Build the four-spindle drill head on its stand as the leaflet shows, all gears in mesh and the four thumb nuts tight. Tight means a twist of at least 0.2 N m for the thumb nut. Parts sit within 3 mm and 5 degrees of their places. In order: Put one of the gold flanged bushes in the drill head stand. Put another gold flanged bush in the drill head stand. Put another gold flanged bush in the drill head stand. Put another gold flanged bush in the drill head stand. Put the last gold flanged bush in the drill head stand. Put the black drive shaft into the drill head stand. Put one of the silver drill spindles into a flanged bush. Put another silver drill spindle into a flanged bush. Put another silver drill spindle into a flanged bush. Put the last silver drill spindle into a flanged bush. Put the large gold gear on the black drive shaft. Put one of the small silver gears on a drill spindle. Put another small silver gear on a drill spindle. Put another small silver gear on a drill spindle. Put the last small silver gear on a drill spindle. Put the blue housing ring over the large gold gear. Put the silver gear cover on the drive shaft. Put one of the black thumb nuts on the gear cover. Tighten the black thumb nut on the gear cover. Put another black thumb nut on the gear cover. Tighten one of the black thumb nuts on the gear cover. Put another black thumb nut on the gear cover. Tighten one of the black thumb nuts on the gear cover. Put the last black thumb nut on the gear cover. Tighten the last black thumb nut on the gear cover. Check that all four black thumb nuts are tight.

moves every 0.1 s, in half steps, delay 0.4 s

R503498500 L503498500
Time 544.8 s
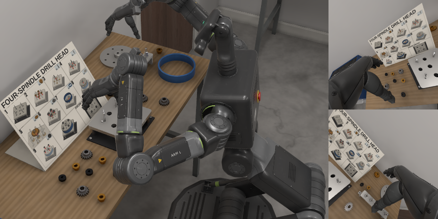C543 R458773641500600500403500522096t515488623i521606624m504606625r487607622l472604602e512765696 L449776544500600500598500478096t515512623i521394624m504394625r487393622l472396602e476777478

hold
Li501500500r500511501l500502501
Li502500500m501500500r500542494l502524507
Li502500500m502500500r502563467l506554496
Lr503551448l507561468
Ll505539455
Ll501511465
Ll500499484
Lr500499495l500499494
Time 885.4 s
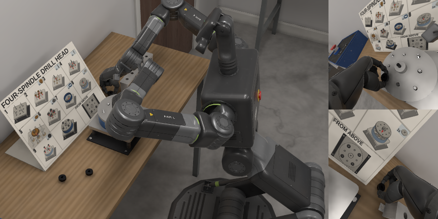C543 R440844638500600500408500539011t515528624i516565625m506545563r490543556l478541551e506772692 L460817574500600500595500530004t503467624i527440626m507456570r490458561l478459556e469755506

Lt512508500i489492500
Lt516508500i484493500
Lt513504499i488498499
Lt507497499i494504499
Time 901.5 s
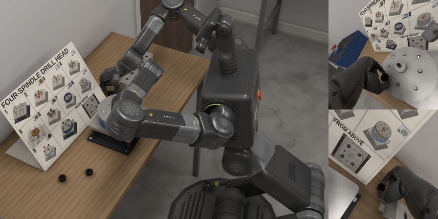C543 R440844638500600500408500539011t515528624i515564625m506545563r490543556l478541551e506772692 L460817574500600500595500530013t516473624i515434625m506456569r490459562l479459556e469755506

Lt496488498i506511497
Lt495487498i505512497
Lt496485498i504512497
Lt497485498i502513497
Lt499485498i501513497
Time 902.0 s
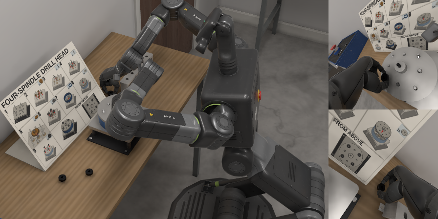C543 R440844638500600500408500539011t515528624i515564625m506545563r490543556l478541551e506772692 L460817574500600500595500530011t513472625i519435625m506456569r490459562l479459556e469755506

Lt496496500i503503500
Lt496499500i504499500
Lt495502500i504497500
Lt499503499i501496499
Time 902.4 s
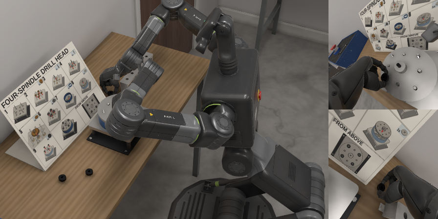C543 R440844638500600500408500539011t515528624i515564625m506545563r490543556l478541551e506772692 L460817574500600500595500530005t503467625i527439625m506456569r490459562l479459556e469755506

Lt506507500i495493500
Lt514509500i488492500
Lt517508500i485493500
Lt512502499i488498500
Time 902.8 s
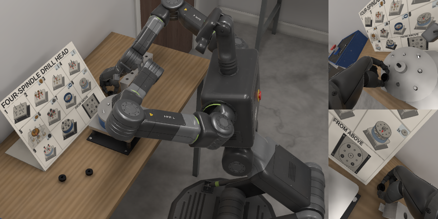C543 R440844638500600500408500539011t515528624i515564625m506545563r490543556l478541551e506772692 L460817574500600500595500530005t498467625i532439625m506456569r490459562l479459556e469755506

Lt506495499i495505499
Lt502489498i500511498
Lt501488498i502513498
Lt498489498
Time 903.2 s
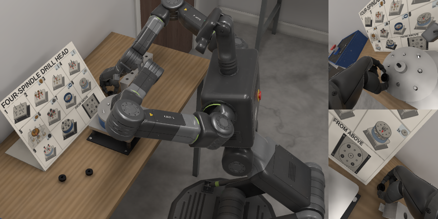C543 R440844638500600500408500539011t515528624i515564625m506545563r490543556l478541551e506772692 L460817574500600500595500530018t513475625i518430625m506456569r490459562l479459556e469755506

Lt497490498i502510498
Lt496489497i503511497
Lt495488497i504511497
Lt495487498i505512497
Lt496486498i505512497
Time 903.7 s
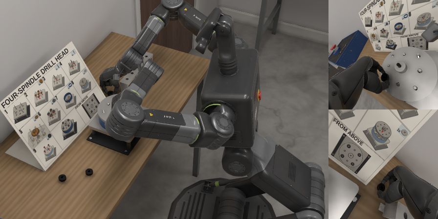C543 R440844638500600500408500539011t515528624i515564625m506545563r490543556l478541551e506772692 L460817574500600500595500530012t516472624i516435625m506456569r490459562l479459556e469755506

Lt497485498i504513497
Lt499485498i502513497
Lt501486498
Lt496498500i503501500
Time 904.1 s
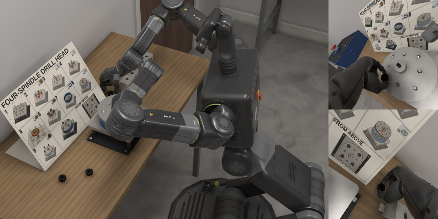C543 R440844638500600500408500539011t515528624i515564625m506545563r490543556l478541551e506772692 L460817574500600500595500530011t510471624i521436625m506456569r490459562l479459556e469755506

Lt495501500i504497500
Lt496502500i503496500
Lt502506500i498494500
Lt510508500i490492500
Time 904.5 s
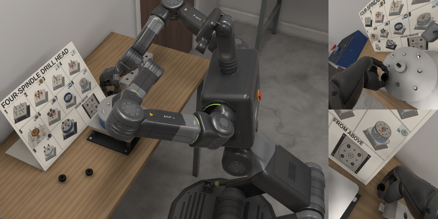C543 R440844638500600500408500539011t515528624i515564625m506545563r490543556l478541551e506772692 L460817574500600500595500530003t502466624i528441625m506456569r490459562l479459556e469755506

Lt516508500i485493500
Lt515504499i487496500
Lt509499499i493502499
Lt504492498i498509498
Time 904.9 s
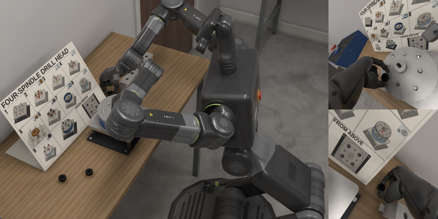C543 R440844638500600500408500539011t515528624i515564625m506545563r490543556l478541551e506772692 L460817574500600500595500530007t498468625i531437625m506456569r490459562l479459556e469755506

Lt501488498i501513498
Lt498489498i501511498
Li502510498
Lt497489498i503510498
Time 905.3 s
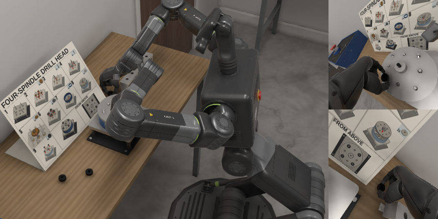C543 R440844638500600500408500539011t515528624i515564625m506545563r490543556l478541551e506772692 L460817574500600500595500530016t516474624i516431625m506456569r490459562l479459556e469755506

Lt496488497i504511497
Lt495487498i505511497
L502500499t495486498i505512497
Lt496485498i504513497
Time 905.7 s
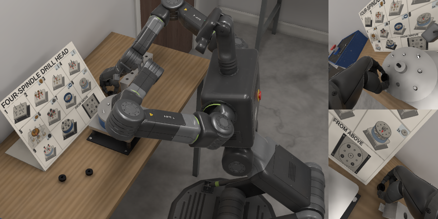C543 R440844638500600500408500539011t515528624i515564625m506545563r490543556l478541551e506772692 L460817574500600500595500530012t515472624i516435625m506456569r490459562l479459556e469755506

Lt498485498i503513497
Lt500486498
Lt497497500i503502500
Lt496500500i504498500
